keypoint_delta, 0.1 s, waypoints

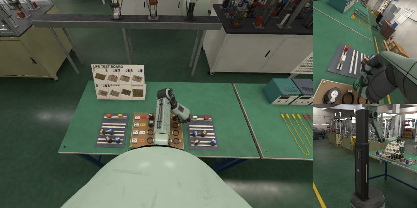R 169 841 465, 1 100 1, 93 0 -36, 26, tips 20 34 148, 31 80 150, 8 78 149, -14 52 68. Base. Head 0 55. Camera 978, 0 82 57, 100 0 0

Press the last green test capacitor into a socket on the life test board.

R481510500513500497483500503t503530490i498487496m499487495r500498500 B500500501 E499500
